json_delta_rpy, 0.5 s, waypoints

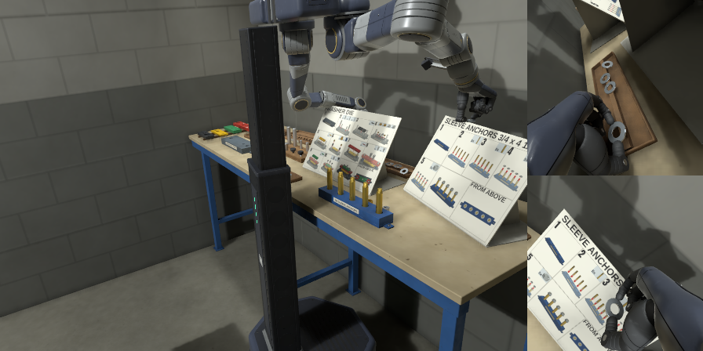R 409 -290 306, 0 0 -100, 97 26 0, 16, tips 17 25 107, 17 68 108, 7 45 64, -10 42 57, -22 41 52. L 442 305 30, 2 2 -100, -31 95 1, 15, tips 17 -25 106, 17 -68 108, 6 -43 67, -10 -41 60, -21 -40 55. Base. Camera -392 -1180 595, 20 91 -35, 97 -24 -8

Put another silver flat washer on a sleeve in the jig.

{"right": {"position": {"x": 3.5, "y": -0.6, "z": -0.8}, "rotation": {"roll": 0.1, "pitch": 0.1, "yaw": 0.0}, "grip": 0.02, "thumb": {"thumb_x": -0.5, "thumb_y": 2.0, "thumb_z": -1.1}, "index": {"index_x": 0.9, "index_y": -4.9, "index_z": -2.1}, "middle": {"middle_x": 0.0, "middle_y": 0.1, "middle_z": 0.0}, "ring": {"ring_x": -0.3, "ring_y": -0.6, "ring_z": -0.2}, "little": {"little_x": 0.4, "little_y": 0.0, "little_z": -0.1}}, "left": {"position": {"x": 2.6, "y": -1.4, "z": -2.2}, "rotation": {"roll": 0.1, "pitch": 0.0, "yaw": -0.1}, "grip": 0.14, "thumb": {"thumb_x": 0.0, "thumb_y": -1.0, "thumb_z": -0.8}, "index": {"index_x": 0.0, "index_y": 2.9, "index_z": -1.1}, "middle": {"middle_x": 0.0, "middle_y": 0.0, "middle_z": 0.1}, "ring": {"ring_x": -0.1, "ring_y": 0.0, "ring_z": 0.0}, "little": {"little_x": 0.3, "little_y": 0.0, "little_z": 0.1}}, "base": {"forward": -0.1, "left": -0.7, "turn_left": -0.1}}
